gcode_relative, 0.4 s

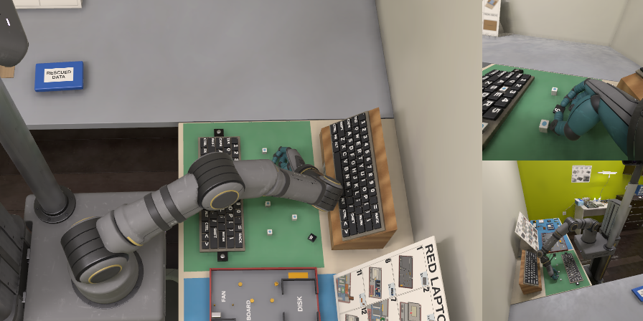R 429 282 -2, -60 15 -79, 24 97 0, 6, tips 15 26 90, 15 51 91, 6 37 60. Base. Camera 274 -389 1443, 5 43 -90, 100 -4 4

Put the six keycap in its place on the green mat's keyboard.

G91 G1 X0.4 Y-0.1 Z17.0 A0.0 B0.0 C0.0 S0.0
M100 (thumb) -0.4 -2.8 0.8
M100 (index) -1.0 2.6 1.6
M100 (middle) 0.0 0.1 -3.2
